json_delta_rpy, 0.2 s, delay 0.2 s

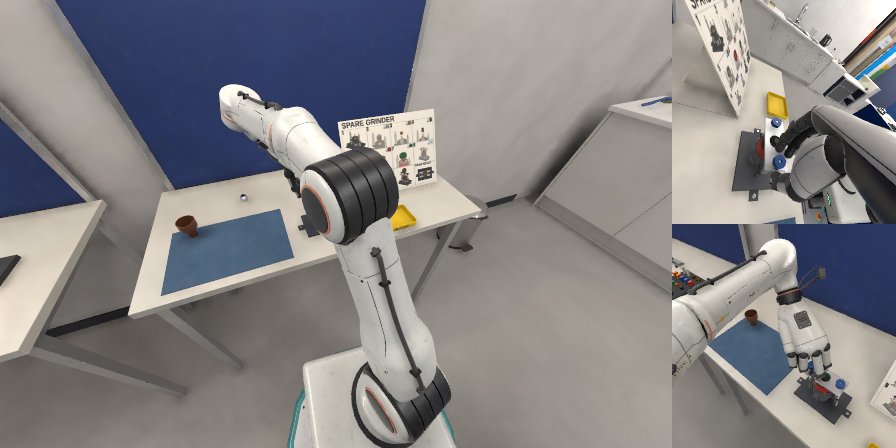R 594 79 148, 1 -1 -100, -34 -94 1, 36, tips 21 38 176, 34 95 178, 9 95 178, -14 57 94, -30 55 85. Camera 20 137 592, 68 -17 -72, -25 -97 0

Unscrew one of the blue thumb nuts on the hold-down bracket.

{"arm": {"grip": 0.19, "thumb": {"thumb_x": 0.1, "thumb_y": 3.9, "thumb_z": 0.0}, "index": {"index_x": 0.0, "index_y": -5.0, "index_z": 0.0}, "middle": {"middle_x": 0.0, "middle_y": -5.9, "middle_z": 0.0}}}
